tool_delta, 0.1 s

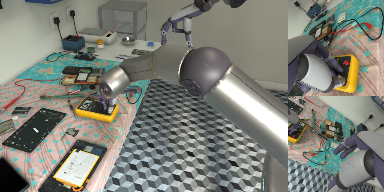R 135 286 734, 0 100 0, -90 0 44, 93, tips 17 -4 137, 27 105 138, 5 106 138, -11 31 88. L -130 523 621, -10 99 6, 36 9 -93, 5, tips 18 -39 137, 23 -62 140, 6 -59 138, -11 -28 70. Camera 579, 2 59 81, 100 -3 0

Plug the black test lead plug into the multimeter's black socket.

R508532533499500484485t500505500i499490500m500488500r500500500 L500499493500500500502t500501500i500498500m500498500r500500500
